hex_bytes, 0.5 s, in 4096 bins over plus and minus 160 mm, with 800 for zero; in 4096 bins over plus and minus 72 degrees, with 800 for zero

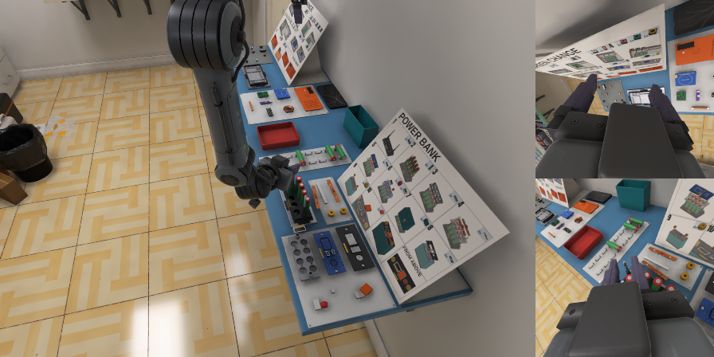R 63 664 667, 47 47 74, 83 4 -55, 24. L 131 508 1387, 14 93 33, -23 35 -91, 94. Base. Camera 1622, 0 73 68, 100 0 0

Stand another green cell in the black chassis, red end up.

94B7D09586BB75CAFFBCD800800800800800800000800800800
